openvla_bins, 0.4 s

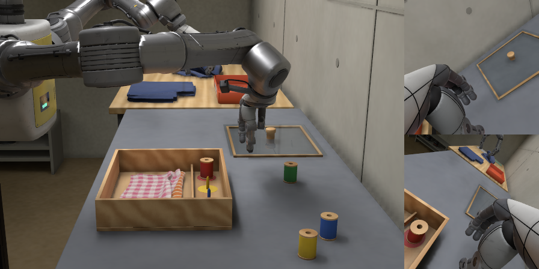R 107 16 1294, -3 94 35, -3 -35 94, 39, tips 14 23 134, 26 78 135, 7 79 135, -10 43 71. L -13 -204 1750, 0 96 28, -100 1 -3, 45, tips 14 -20 134, 24 -82 135, 7 -81 135, -11 -81 131. Base. Camera 480, 0 -96 -28

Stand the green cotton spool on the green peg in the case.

197 128 128 120 128 124 96 128 128 128 128 128 128 128 128 128 128 128 128 128 128 128 128 128 128 112 128 128 128 128 128 128 128 128 128 128 128 128 128 128 128
